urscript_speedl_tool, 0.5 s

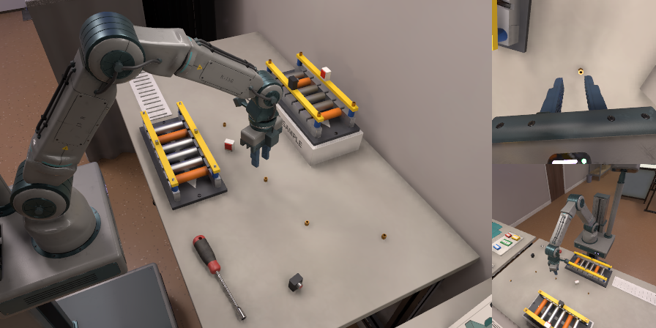R 44 752 747, 0 100 0, 69 1 73, 30. Base. Camera 843, 0 72 69, 100 -1 0

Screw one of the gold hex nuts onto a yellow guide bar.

speedl(in_tool([-0.019, 0.013, 0.041, 0.00, 0.00, 0.00]), a=5)
rq_move(185)
set_base([0.000, 0.000, 0.000])
